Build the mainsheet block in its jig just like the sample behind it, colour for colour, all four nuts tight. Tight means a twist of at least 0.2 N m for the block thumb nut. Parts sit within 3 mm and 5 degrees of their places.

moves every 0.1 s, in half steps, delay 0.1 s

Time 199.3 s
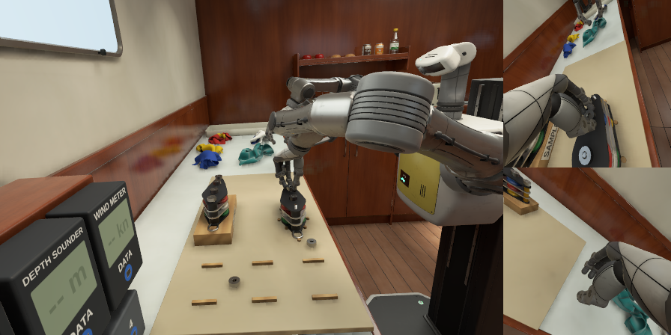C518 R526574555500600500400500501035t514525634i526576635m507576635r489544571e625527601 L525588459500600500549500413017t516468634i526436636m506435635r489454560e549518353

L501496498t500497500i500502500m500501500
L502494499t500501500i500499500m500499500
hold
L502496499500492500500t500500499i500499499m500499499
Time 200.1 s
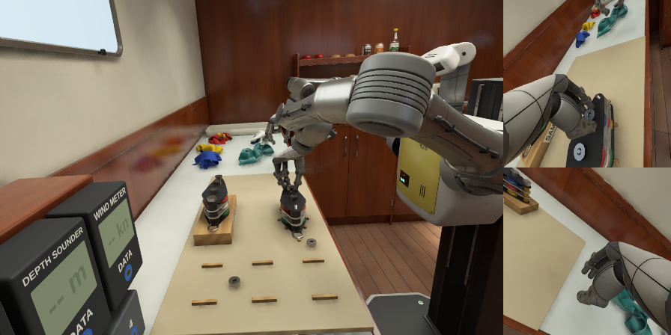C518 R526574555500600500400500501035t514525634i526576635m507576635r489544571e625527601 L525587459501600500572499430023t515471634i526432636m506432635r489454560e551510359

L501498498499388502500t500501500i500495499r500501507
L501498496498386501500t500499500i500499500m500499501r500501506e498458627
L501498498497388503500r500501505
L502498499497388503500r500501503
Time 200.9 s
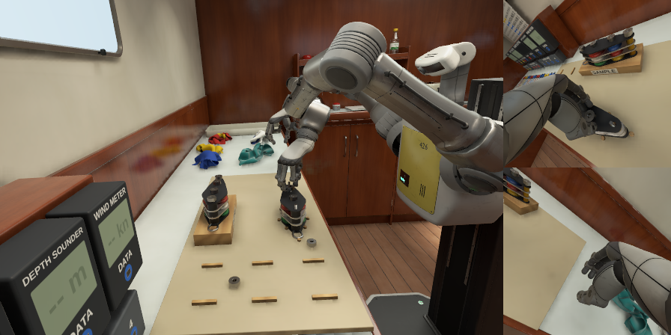C518 R526574555500600500400500501035t514525634i526576635m507576635r489544571e625526601 L525587459500600501565500576031t515473634i526425635m506426636r489457571e550498402

L502502499499388498500
L504500499499388498500
L502500499500388500500
L503500497500388500500e479536494
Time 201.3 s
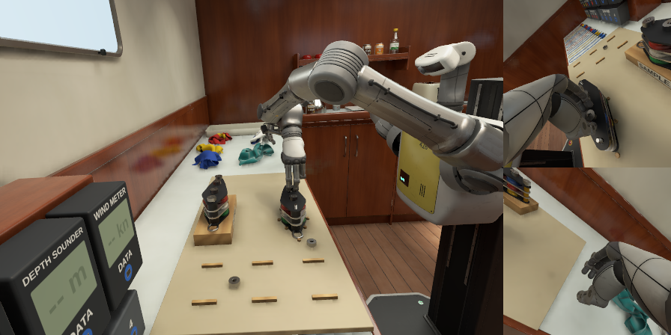C518 R526574555500600500400500501035t514525634i526576635m507576635r489544571e625526601 L525587459499600500486500599031t515473634i526425635m506426636r489457571e546506410

L503500497501388498500
L502498499501388498500
L502498499502388499500
L502498499502386499500e491508431
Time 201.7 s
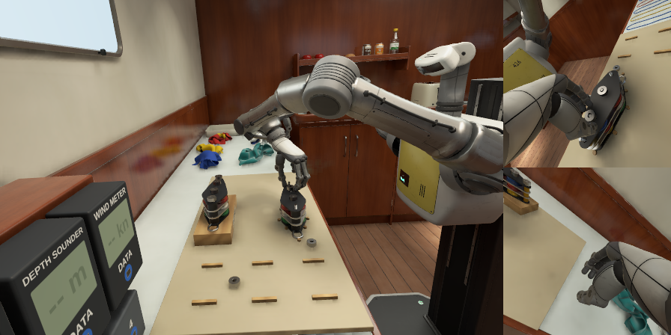C518 R526574555500600500400500501035t514525634i526576635m507576635r489544571e625526601 L526587459499600499418500557031t515473634i526425635m506426636r489457571e542512405

L503498497502386499500
L502498499502388499500
L502498499504388499500e517480407
L501498498504388499500
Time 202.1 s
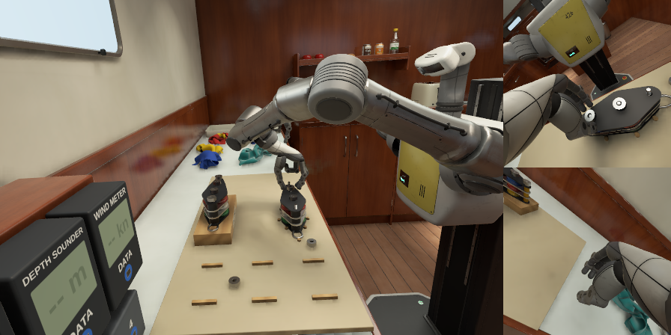C518 R526574555500600500400500501035t514525634i526576635m507576635r489544571e625527601 L526587459500600498403499477031t515473634i526425635m506426636r489457571e542511389

L501496498504386501500
L502496499504386501500
L503496497504388501500
L503498497504386501500
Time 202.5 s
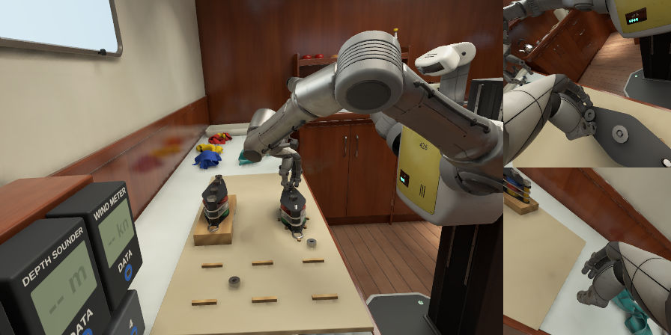C518 R526574555500600500400500501035t514525634i526576635m507576635r489544571e625527601 L525587459500600498451499413031t515473634i526425635m506426636r489457571e550503372

L502498499504386501500
L502496501502388501500
L502496501502388501500
L502496499501386502500
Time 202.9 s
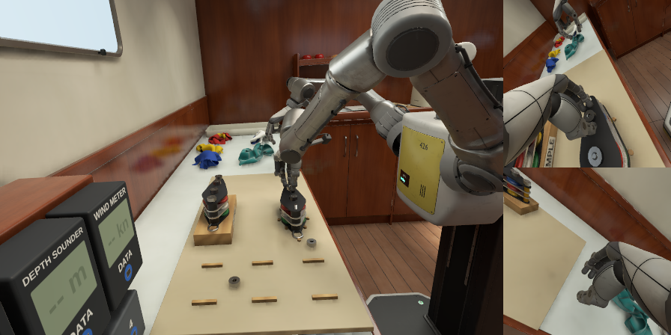C518 R526574555500600500400500501035t514525634i526576635m507576635r489544571e625527601 L525587459502600500532499405031t515473634i526425635m506426636r489457571e563487371

L501496498499388504500e583420642
L499498496497388503500e579442649
L500500492497392503500e572464644
L502500492497404503500e572480644
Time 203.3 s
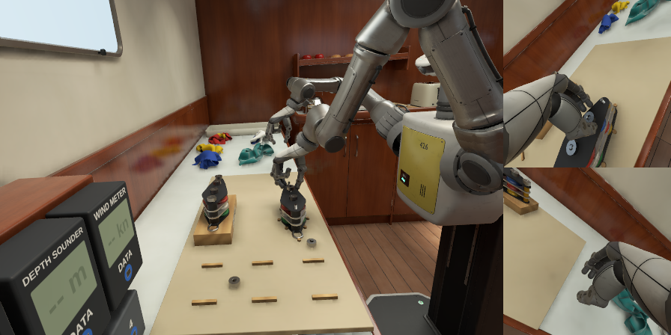C518 R526574555500600500400500501035t514525634i526576635m507576635r489544571e625526601 L525587460502600502591499460031t515473634i526426635m506426636r489457571e580471398

L502500494495412503500e565496638
L501500496497410503500e527512598
L505500497498410501500e475528543
L506502495496404499500e441538522
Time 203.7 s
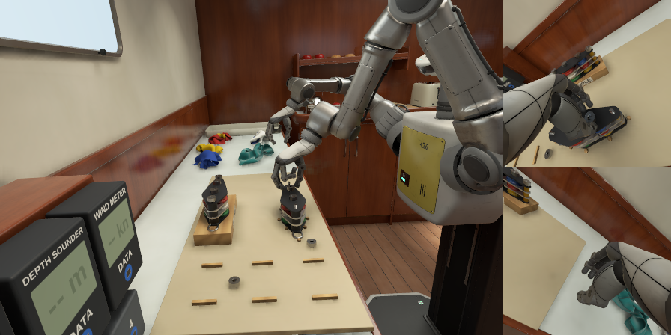C518 R526574555500600500400500501035t514525634i526576635m507576635r489544571e625526601 L524587459500600502596500527031t515473634i526426635m506426636r489457571e591469422

L504502495496396499500
L509502498496418499500
L510502501497462497500
L506500500
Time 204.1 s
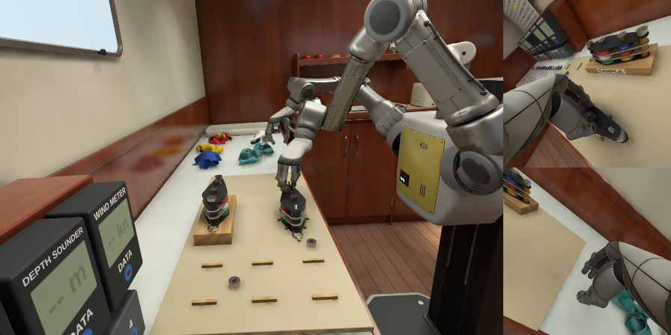C518 R526574555500600500400500501035t514525634i526576635m507576635r489544571e625526601 L525587459499600501558500581031t515473634i526426635m506426636r489457571e582476428

hold
hold
hold
L502500499t500498500i500502500m501503500
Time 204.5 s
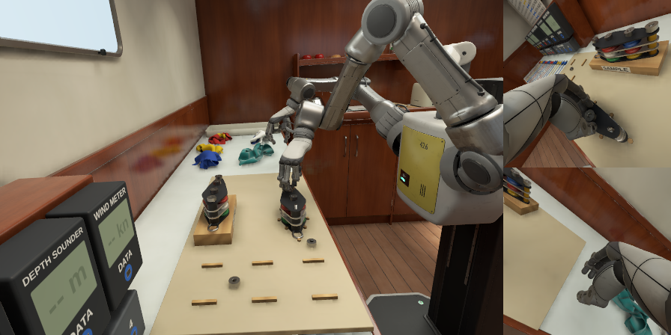C518 R526574555500600500400500501035t514525634i526576635m507576635r489544571e625526601 L525587459500600500555500584031t515473634i526426635m506426636r489457571e582477429

Lt501495500i500506500m501506500
Lt501492500i500509500m500506500
Lt502490500i500505500m500506500
Lt500501500i500506500m500506500
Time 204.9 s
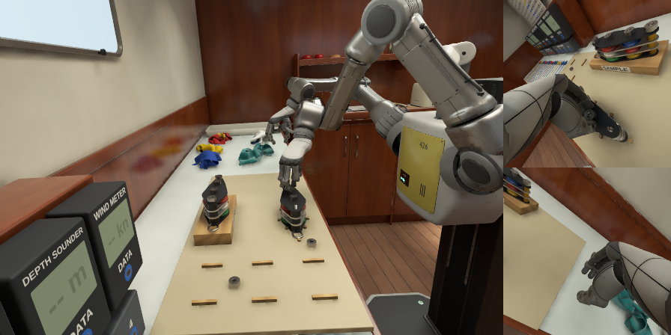C518 R526574555500600500400500501035t514525634i526576635m507576635r489544571e625526601 L525587459500600500555500584022t515469634i526431636m507431636r489457571e582477429

Lt500497499i500502499m500502499
L501500498t501491497i499505498m499504497r500500498
Lt502484495i499506497m499506496r500500497
Lt501484495i499506498r500500497
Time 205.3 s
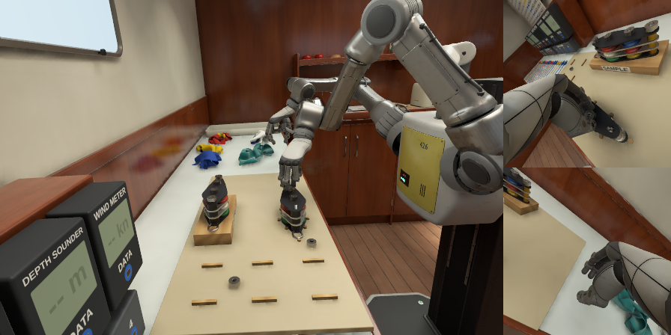C518 R526574555500600500400500501035t514525634i526576635m507576635r489544571e625526601 L525587459500600500555500584018t516468634i526434635m507434635r489457570e581477429

L502498499499506502500t501484495i499507498m500507497r500500497
L499498496499544502500t501485496r500500497e501488469
L499498496500588500500t501486496r500500497e477482410
L501498496502608499500t501485496r500500497e451494364
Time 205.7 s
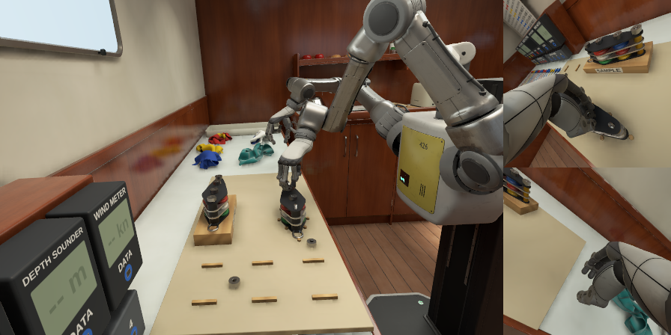C518 R526574555500600500400500501035t514525634i526576635m507576635r489544571e625526601 L525587459499600499572501569017t516467634i526434635m506434635r489457566e582476426

L501498496502612499500t501485496m500506498r500499497
L502498499502614501500t501484495r500499497
L504498499502614501500t501484495
L504498499504614499500t501484495r500499498
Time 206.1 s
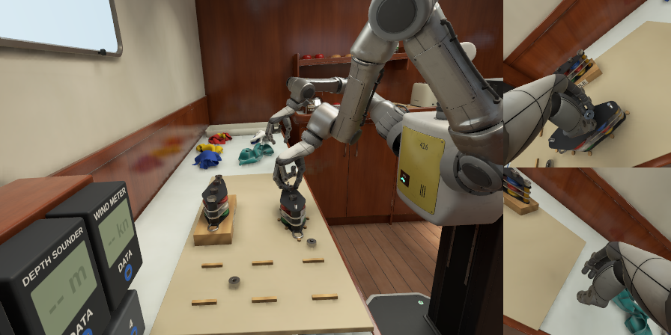C518 R526574555500600500400500501035t514525634i526576635m507576635r489544571e625526601 L525587459500600499600500494017t516467634i526435635m507434635r489456562e573476399

L502500499504612499500t501485495e466546377
L502498499502612499500t501485495r500499499
L504498499502614499500t501485495r500498499
L502498501502614499500t501485496
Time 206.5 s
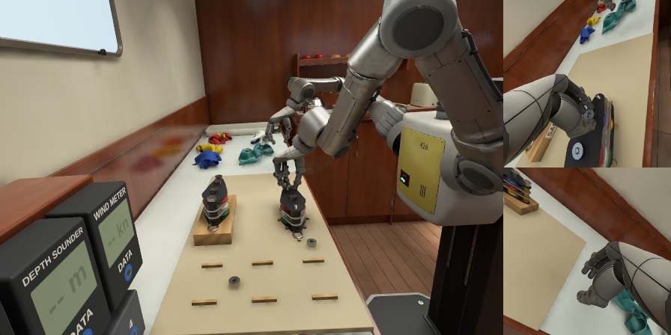C518 R526574555500600500400500501035t514525634i526576635m507576635r489544571e625526601 L525588459500600499563499422017t516467634i526434635m507434635r489455561e567483375

L502498501502612499500t501485495e488498549
L504496501502612499500t501485496e462526537
L504498499501612498500t501483495i499505498e435560514
L503498497501612498500t501483495e420584503
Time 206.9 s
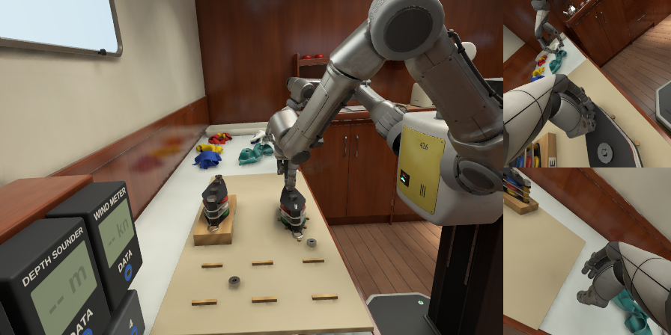C518 R526574555500600500400500501035t514525634i526576635m507576635r489544571e625527601 L526587460499600500483500401017t515468634i526436635m507435635r489453560e564484380

L503498497499612498500t501483495i499504499m500504498e416596510
L503500497499612498500t501483495m500505498
L503500497499612498500t501484496
L504498499498610499500t500485496i499507498m500507497
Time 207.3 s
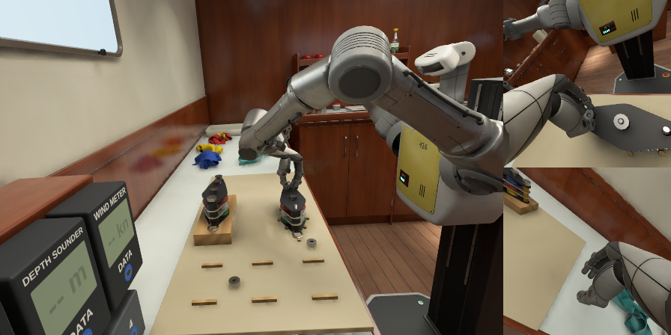C518 R526574555500600500400500501035t514525634i526576635m507576635r489544571e625526601 L525588459500600501416500446017t516467634i526434635m507434635r489453560e549501383

L504500499498612499500t500485496
L504500499498612499500t501484495i499506498e489524595
L502500499498612499500t501484495m500506498
L505500497498612501500t501484495
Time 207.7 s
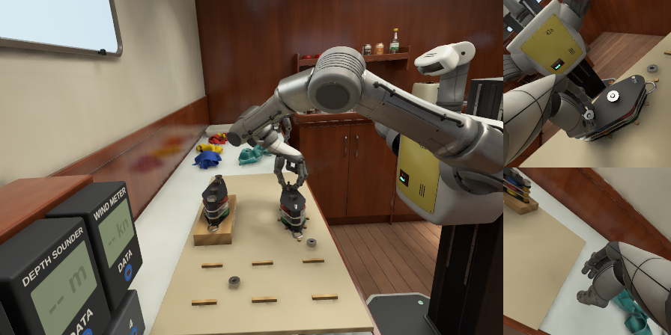C518 R526574555500600500400500501035t514525634i526576635m507576635r489544571e625526601 L525588459500600501403500526017t516468634i526435635m507434635r489453560e544507400

L505500497498612501500t500484495e523484571
L504500499498612501500t501484495i499504499m500505498
L504498499498614501500t501483495e530468538
L503498497499614502500t501483495
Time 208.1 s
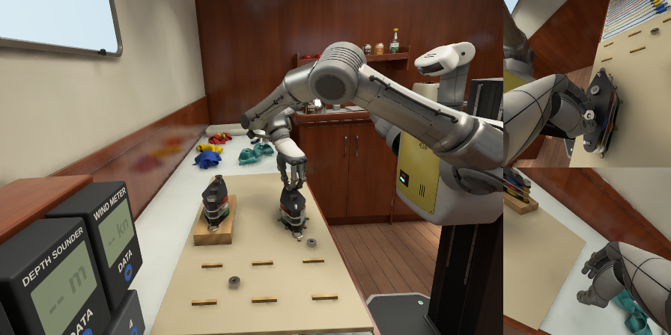C518 R526574555500600500400500501035t514525634i526576635m507576635r489544571e625526601 L525588459500600500454500589017t515468634i526436635m507435635r489453560e548504413

L503500497499612502500t501484495
L503500497499612502500t501483495e524464484
L505498497499612502500t501483495e515470465
L505498497500612500500t501483495
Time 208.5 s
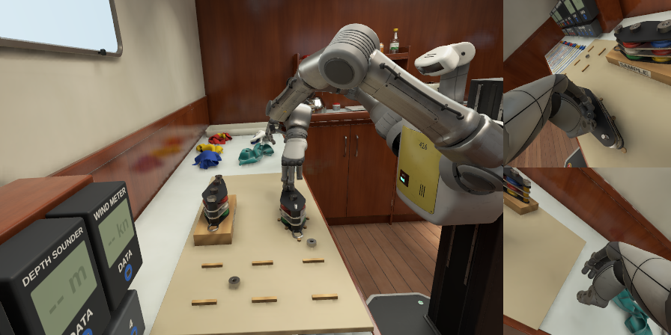C518 R526574555500600500400500501035t514525634i526576635m507576635r489544571e625526601 L525588459500600500535500594017t515468634i525435635m507435635r489453560e553496412

L503500497500612500500t500483495i499505498
L503500497502614501500t500484495e506486416
L503500497502614501500t500484495
L503500497502614501500t500484495
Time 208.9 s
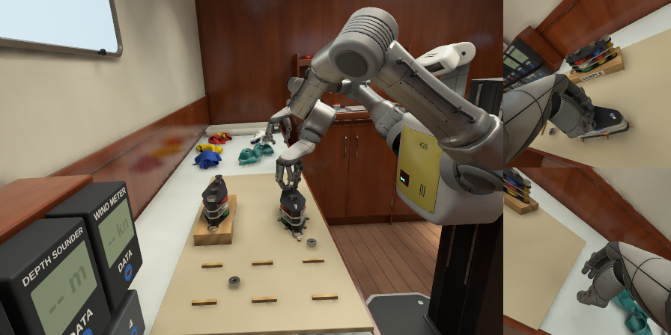C518 R526574555500600500400500501035t514525634i526576635m507576635r489544571e625526601 L525588459500600500593500537017t516468634i526435635m507435635r489453560e555492397

L503500497502614501500t500484495e494526379
L503500497502612499500t500484495
L503498497502604499500t500484495i499507498
L501498496504568501500t500485496
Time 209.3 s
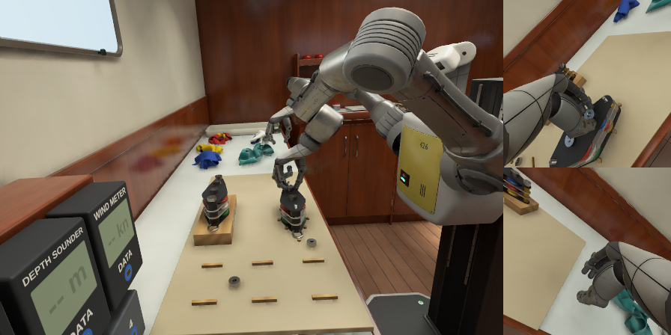C518 R526574555500600500400500501035t514525634i526576635m507576635r489544571e625526601 L525588459500600499590499457017t516466633i526434635m507434635r489453560e554497373

Lt500486496
Lt500486496
Lt500486496
L502498499502504499500t500486496
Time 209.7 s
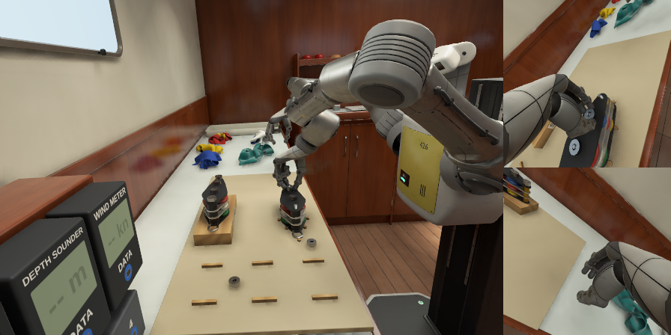C518 R526574555500600500400500501035t514525634i526576635m507576635r489544571e625526601 L525588459499600500580500440017t516466634i526433635m507434635r489453560e553502364

L504500499501534498500t500486496
L504500499501568498500t500486496i498509497
L502498499502570499500t500486496e473592442
L502498499504538499500t500486496
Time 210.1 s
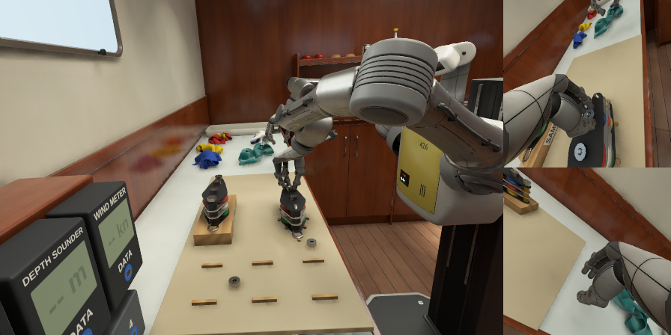C518 R526574555500600500400500501035t514525634i526576635m507576635r489544571e625526601 L525588459500600499557499418017t516466634i526433635m507433635r489453560e552508358

Lt500486496
L504498501502502499500t500487496
Lt500486496
Lt500486496
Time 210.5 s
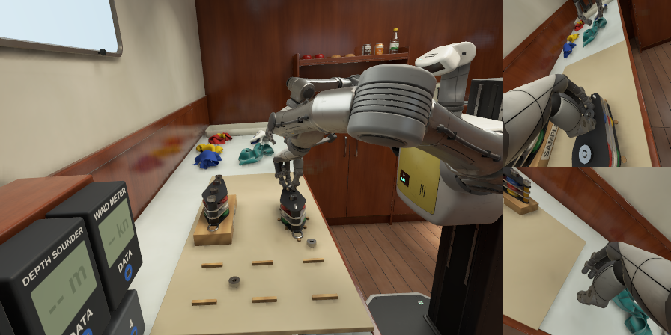C518 R526574555500600500400500501035t514525634i526576635m507576635r489544571e625526601 L525588459500600500549500413017t516466634i526433635m507434635r489453560e550516354

Lt500492498i499505499m500504499
L502498501500500500500t500499500i500501500m500501500
L502496501t500501500i500499500m500499500
hold
L504498499500484500500t500500499i500499500m500498500
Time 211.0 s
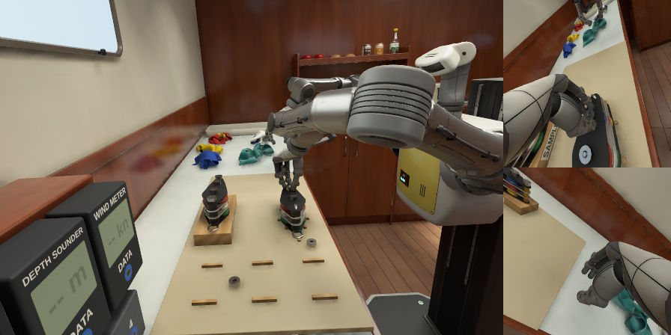C518 R526574555500600500400500501035t514525634i526576635m507576635r489544571e625526601 L525588459500600500549500413019t515468634i526433636m507433636r489453560e550516354

L504500499498448499500i500498500
L502498499498420499500t499504500i500495500m500495500
L502496499499402502500t499505501i500495500m500493500r500502505
L501496498499392502500r500503507
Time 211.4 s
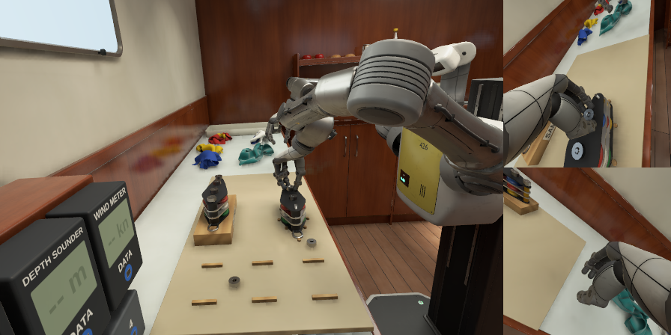C518 R526574555500600500400500501035t514525634i526576635m507576635r489544571e625526601 L525588459502600500574499433023t515469633i526430635m507430636r489453560e552506361

L499496498499388504500t500501500i499498500m500498500r500503507
L501498498497388503500r500501506
L503498497498388501500e502478626
L503498497496386501500r500500503
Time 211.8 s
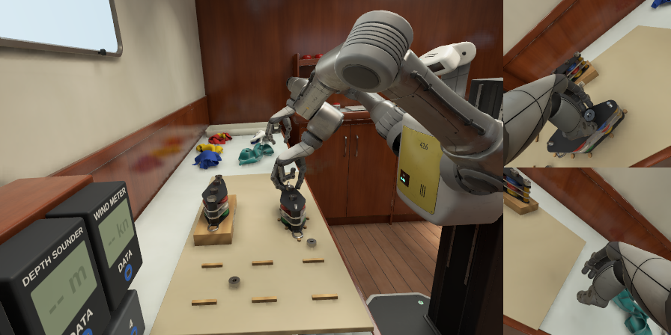C518 R526574555500600500400500501035t514525634i526576635m507576635r489544571e625526601 L525588459501600502600499508031t515472634i526426635m507425636r489456568e553496383

L503498497496386501500
L502500499498388499500t500501500
L502500499498388499500e487528573
L503500497498388499500
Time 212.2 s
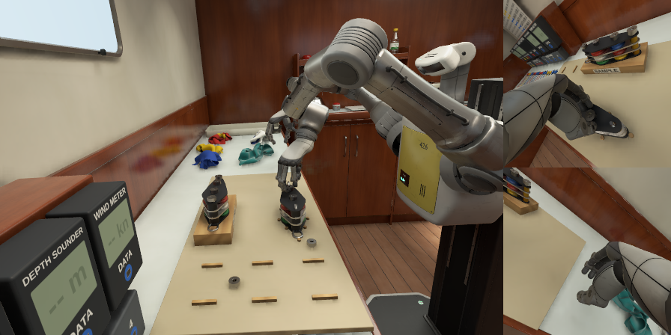C518 R526574555500600500400500501035t514525634i526576635m507576635r489544571e625526601 L525587459499600501561499579031t515472634i525426635m507425636r489456571e552496404

L505500497498388499500
L505500497499388498500
L502500499501388498500e475544507
L501500498501388498500
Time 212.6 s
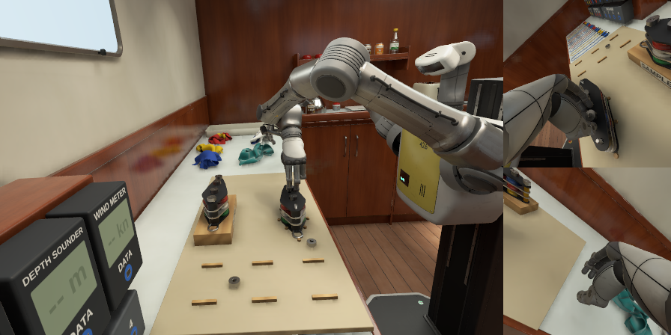C518 R526574555500600500400500501035t514525634i526576635m507576635r489544571e625526601 L526587459499600500483500598031t515473634i525426635m507425636r489456571e548504412

L502498499501388498500
L503498497502386499500e480524456
L503498497502386499500
L501498498502388499500
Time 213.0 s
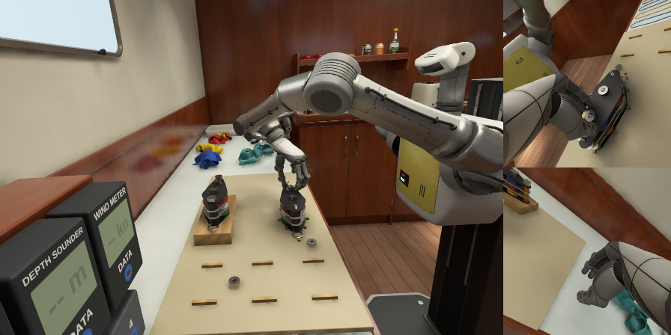C518 R526574555500600500400500501035t514525634i526576635m507576635r489544571e625526601 L526588459499600499415500553031t515473634i525426635m507425636r489456571e543510406

L501498498502388499500e499496420
L501498498502386499500
L502498499504386499500
L503498497504388501500e529470409
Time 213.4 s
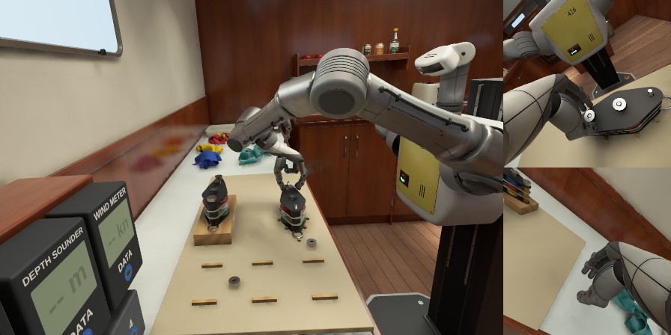C518 R526574555500600500400500501035t514525634i526576635m507576635r489544571e625527601 L525588459500600498404499473031t515473634i525426635m507425636r489456571e544508390

L501496496504388501500
L501496498504386501500
L501496498504386501500
L501496498504388501500
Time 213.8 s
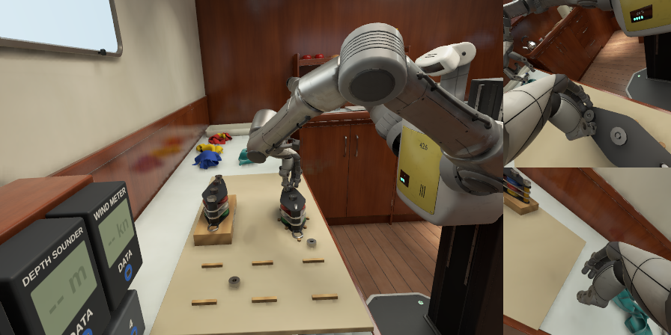C518 R526574555500600500400500501035t514525634i526576635m507576635r489544571e625527601 L525588459500600498455499411031t515473634i525426635m507425636r489456571e552500373

L502496499504388501500
L502496499502388501500
L502498499501388502500
L502498499499386504500
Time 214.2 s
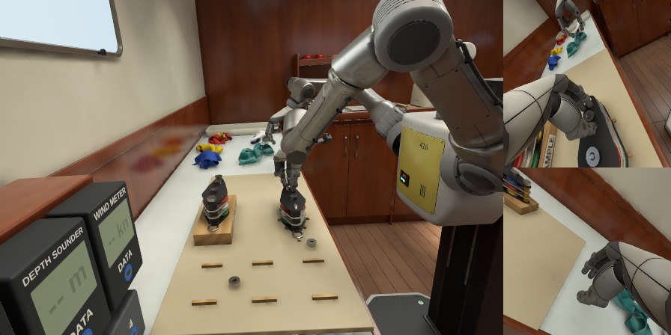C518 R526574555500600500400500501035t514525634i526576635m507576635r489544571e625527601 L525588460502600500536499407031t515473634i525426635m507425636r489456571e564486373

L501496498499386504500e575430635
L499496496499388504500e568450635
L498500491497390503500e557472632
L500500494497390503500e538492618
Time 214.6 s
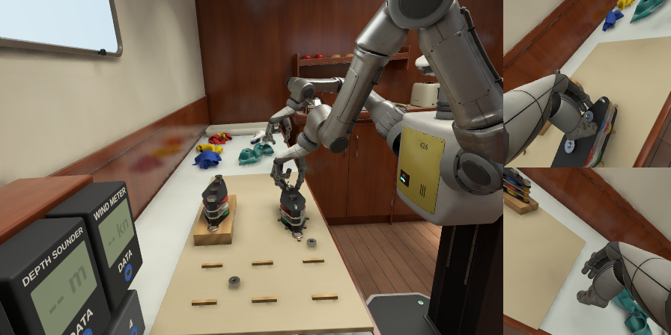C518 R526574555500600500400500501035t514525634i526576635m507576635r489544571e625526601 L525587460501600502593499464031t515473634i525426635m507425636r489456571e579471398

L502500494498390501500e500514585
L504502495496388501500e468532559
L506502493496388499500
L507502496496390499500
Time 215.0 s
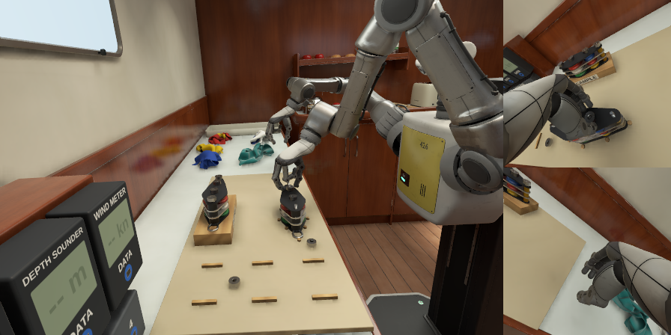C518 R526574555500600500400500501035t514525634i526576635m507576635r489544571e625526601 L524587459499600502590500544031t515473634i525426635m507425635r489456571e580473415

L510500501496424499500
hold
L503500497498494499500
hold
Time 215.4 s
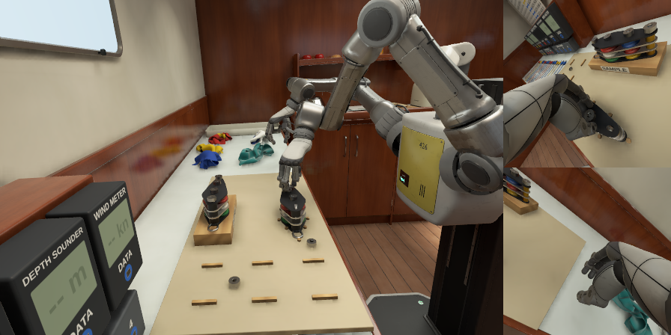C518 R526574555500600500400500501035t514525634i526576635m507576635r489544571e625526601 L525587459499600501555500584032t515473634i525426635m507425635r489456571e578478425

Li500501500m500501500
Lt501496500i500504500m500505500
L502500499t501493500i500508500m500508500
Lt502490501i500510500m500507500
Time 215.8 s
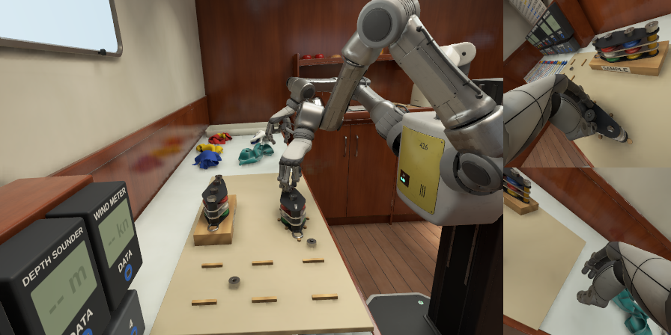C518 R526574555500600500400500501035t514525634i526576635m507576635r489544571e625526601 L525588459499600500554500584030t515473634i525427635m507427636r489456571e578478426

Lt501492501i500505500m500506500
Lt500499499i500501499m500501499
Lt500493497i499504498m500503498r500500499
Lt501487495i499507497m500505497r500500497
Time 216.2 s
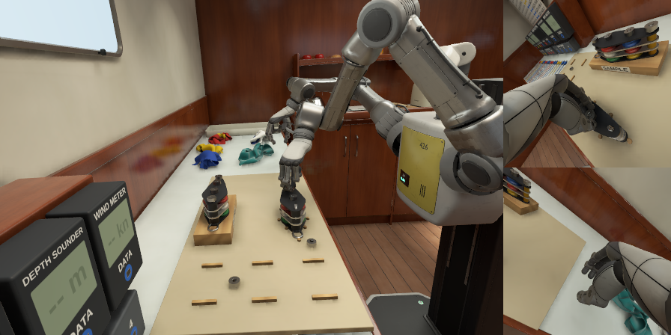C518 R526574555500600500400500501035t514525634i526576635m507576635r489544571e625526601 L525588459499600500554500584019t515468635i526433636m507433636r489456571e578478426

Lt501489496i499506498
Lt501490497i499505499m500504499r500500497
L501498498500504500500t501490497r500500497
L501498498500538500500t501490498r500500497
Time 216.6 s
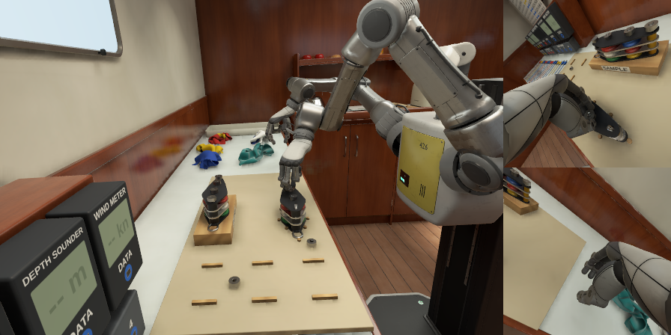C518 R526574555500600500400500501035t514525634i526576635m507576635r489544571e625526601 L525588459499600500554500584018t516468634i526434635m507434635r489456568e578478426

L499498498500580500500t501490498r500500497
L501498496500606500500t501489497r500499497e478484399
L502498499502612501500t501486496i499505498r500499497e454500367
L502500499502612499500t501485496i499506498m499505498r500499497
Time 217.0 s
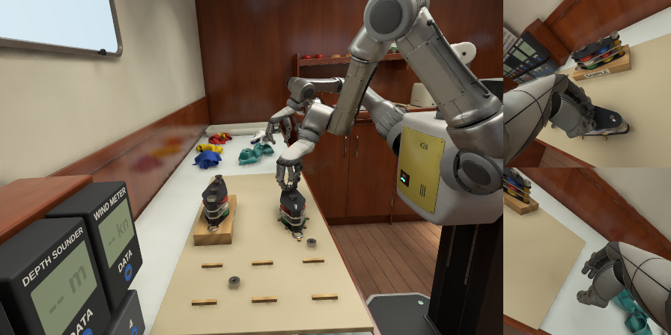C518 R527574555500600500400500501035t514525634i526576635m507576635r489544571e625526601 L525588459500600499588501548018t516468634i525434635m507434635r489456564e577475414

L502500499502612499500t501485496i499507498
L502498499502614499500t501485496r500499498e457544356
L502498499504614499500t501486496
L502498499504614499500t501486496r500498499e480538406
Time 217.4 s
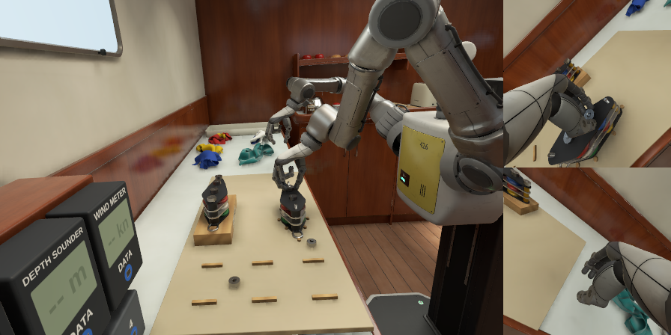C518 R526574555500600500400500501035t514525634i526576635m507576635r489544571e625526601 L525588459500600499595499467017t516467634i525434635m506434635r489455561e568480385

L502498499502612499500t501486496
L502498501502612499500t501486496
L502498501502612499500t500486496e492498541
L504496501502612499500t500486496e469520541
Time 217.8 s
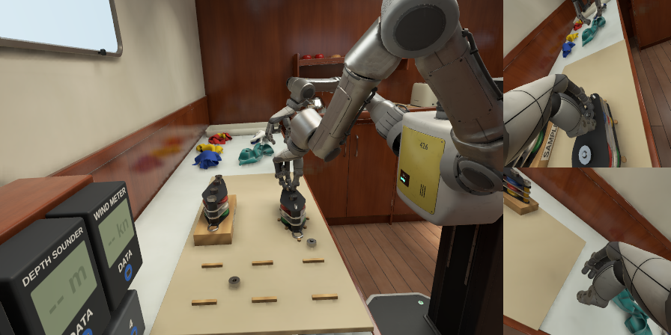C518 R526574555500600500400500501035t514525634i526576635m507576635r489544571e625526601 L525588459500600499539499408017t516467634i525434635m506435635r489453560e567483376

L504498499501612498500t501484495e442550520
L502498499501612498500t501484495i499505498m501504498e423578506
L503498497501612498500t501484495e416596508
L503500497499610498500t501484495e427586535
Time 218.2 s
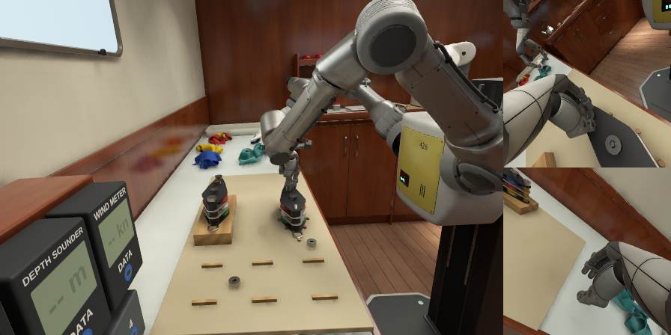C518 R526574555500600500400500501035t514525634i526576635m507576635r489544571e625526601 L525588460499600500457500410017t515468634i525435635m506435635r489453560e557491380

L503500497499610498500t500485495
L502498499498612499500t500486496
L502498499498612499500t500485496i499506498
L502498499498612499500t500485496e488526597
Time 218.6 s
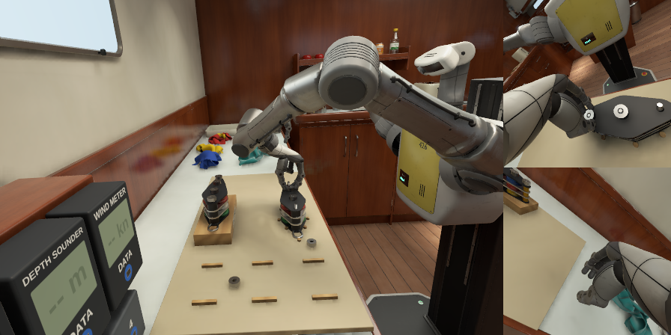C518 R526574555500600500400500501035t514525634i526576635m507576635r489544571e625526601 L525588459499600501404500470017t516467634i525434635m507434635r489453560e545505390

L504500499498612499500t500485496
L504498499498612501500t500485496
L503498497498612501500t500485495e520486575
L503498497498612501500t500484495
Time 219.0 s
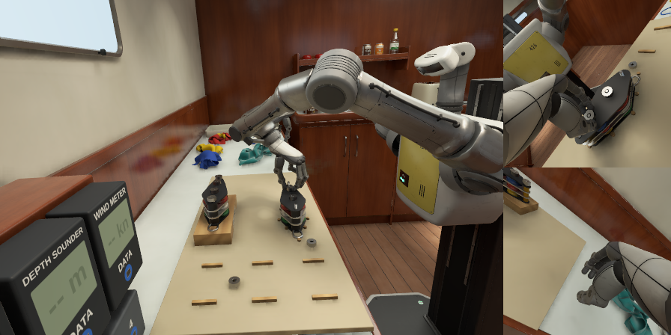C518 R526574555500600500400500501035t514525634i526576635m507576635r489544571e625527601 L525588459500600501414500551017t516468634i525435635m507435635r489453560e544508407

L504498499498612501500t500484495e529468544
L502500499499612502500t500484496
L503498497499612502500t500484496
L503498497499612502500t500484496e526462489
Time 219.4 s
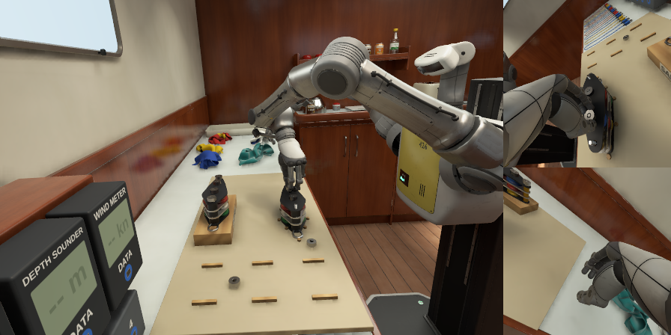C518 R526574555500600500400500501035t514525634i526576635m507576635r489544571e625526601 L525588459500600500479500598017t515468634i525435635m507435635r489453560e550501414

L502498499499614502500t500484495m500503499e518470468
L502498499500614500500t500484495
L502500499500612500500t500484495
L502500499502612501500t500484496
